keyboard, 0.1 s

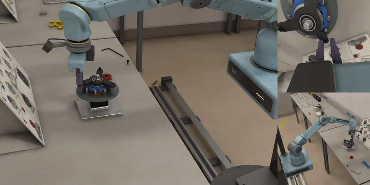R -155 626 1185, 0 100 0, 1 0 -100, 16. Base. Camera 743, 1 49 87, 100 -2 0

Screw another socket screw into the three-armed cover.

> w1 z5
